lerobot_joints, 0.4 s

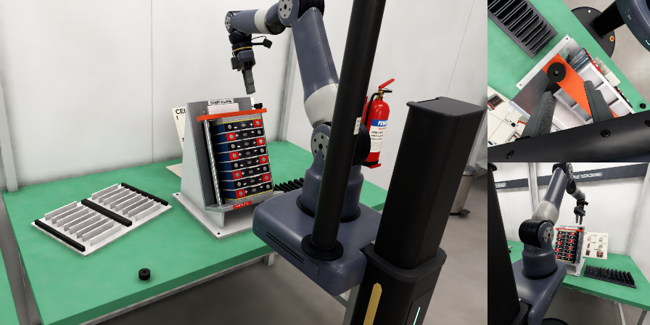R joints 8 42 54 -6 106 109, 523 -83 399, -39 -4 -92, -82 47 33, 42. Torso joints 589. Base. Camera -501 746 704, 71 -58 -40, -60 -80 8
{"j1.pos": 7.7, "j2.pos": 42.4, "j3.pos": 54.2, "j4.pos": -5.6, "j5.pos": 105.8, "j6.pos": 109.5, "grip.pos": 38, "t1.pos": 589.3, "forward.pos": 0.0, "left.pos": 0.0, "turn_left.pos": 0.0}

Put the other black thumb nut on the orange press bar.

{"j1.pos": 1.5, "j2.pos": 39.4, "j3.pos": 56.3, "j4.pos": -6.1, "j5.pos": 105.1, "j6.pos": 98.3, "grip.pos": 38, "t1.pos": 589.3, "forward.pos": 0.1, "left.pos": 0.0, "turn_left.pos": 0.0}
